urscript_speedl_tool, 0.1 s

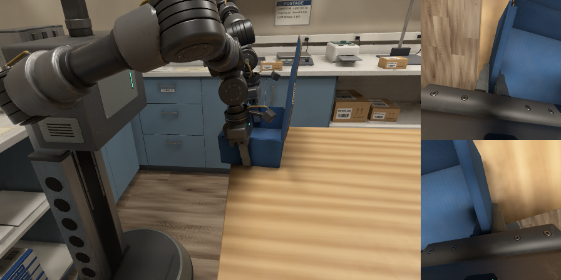R 87 395 626, 18 98 -5, -26 0 -96, 9. L 152 369 863, 20 98 -5, -26 0 -97, 9. Base. Camera 413, -2 46 89, 100 4 0

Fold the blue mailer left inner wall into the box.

speedl(in_tool([0.000, 0.000, 0.000, 0.00, 0.00, 0.00]), a=5) # right
rq_move(239) # right
speedl(in_tool([-0.003, -0.008, 0.040, 0.00, 0.00, 0.00]), a=5) # left
rq_move(236) # left
set_base([0.000, 0.000, 0.00])
